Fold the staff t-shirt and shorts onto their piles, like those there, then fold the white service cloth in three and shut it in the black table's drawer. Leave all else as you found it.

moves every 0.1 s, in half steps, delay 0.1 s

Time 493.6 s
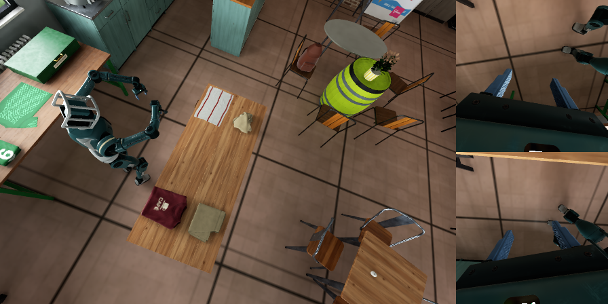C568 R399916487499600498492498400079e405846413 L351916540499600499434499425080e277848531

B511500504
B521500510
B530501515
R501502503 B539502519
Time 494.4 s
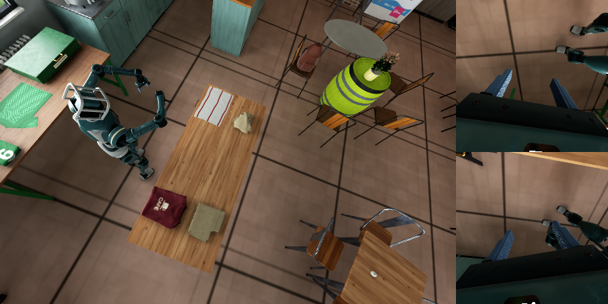C568 R407916515499600499501499400079e420846442 L354916564499600500440500420080e282848550

B566504532
B568504533
B568504533
B567504533
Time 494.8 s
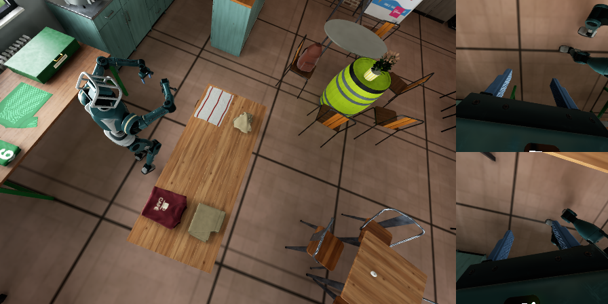C568 R414916550499600498510499401079e434846478 L357916593499600500448499414080e286848571

B564504532
B561503530
B555502527
B548502523
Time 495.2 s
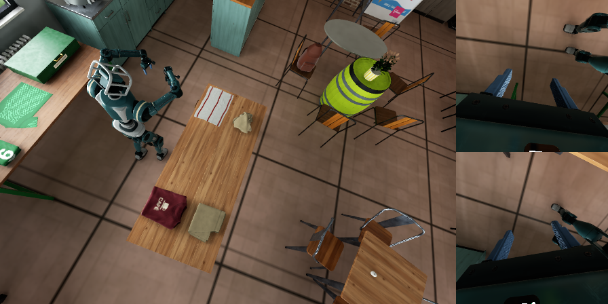C568 R417916580499600498519498402079e444846514 L356916619499600499456499410080e288848593

B541502520
B532502516
B523501511
B514500507
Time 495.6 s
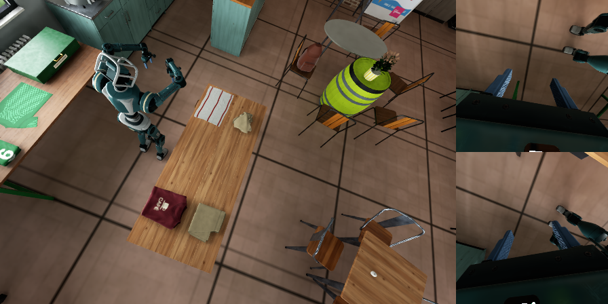C568 R417917607499600498526498403079e449846539 L355916641499600499462499407080e288848608

hold
hold
hold
hold
